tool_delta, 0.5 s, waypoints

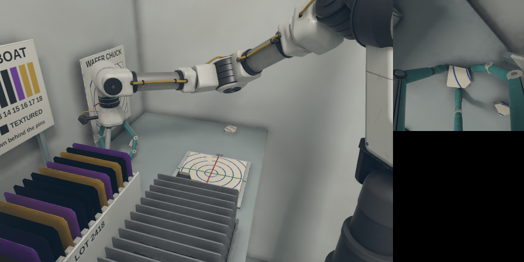R -257 524 773, -1 100 0, 5 0 100, 57, tips 0 -34 199, 30 17 199, -30 17 200. Base. Camera 1337, 1 47 88, 100 -1 0

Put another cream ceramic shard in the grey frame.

R500500500500500500471t500511500i492496500m510494500 B500500500
